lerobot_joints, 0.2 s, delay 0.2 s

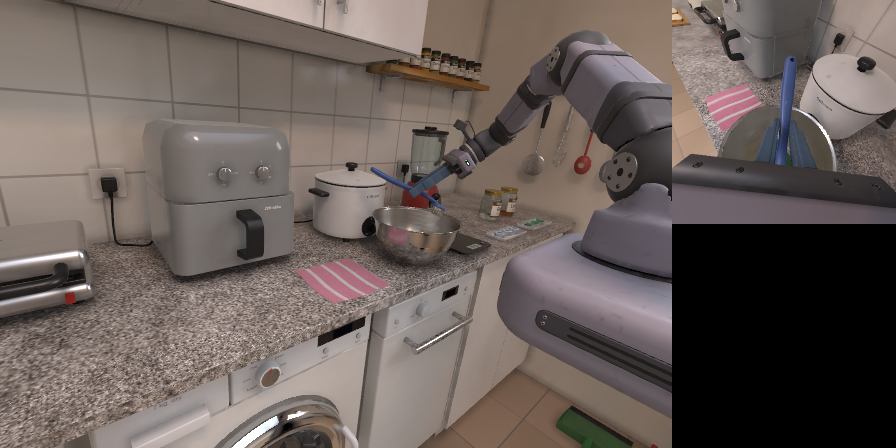R joints 45 51 71 54 70 -115, 582 -225 204, 53 54 -66, 71 -70 0, 18. Torso joints 938. Camera 2 533 389, 73 -61 -31, -62 -78 7
{"j1.pos": 44.6, "j2.pos": 51.1, "j3.pos": 70.5, "j4.pos": 53.6, "j5.pos": 69.8, "j6.pos": -115.1, "grip.pos": 14, "t1.pos": 937.6}

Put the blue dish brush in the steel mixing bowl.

{"j1.pos": 44.5, "j2.pos": 55.7, "j3.pos": 70.8, "j4.pos": 55.3, "j5.pos": 66.8, "j6.pos": -119.2, "grip.pos": 0, "t1.pos": 937.6}
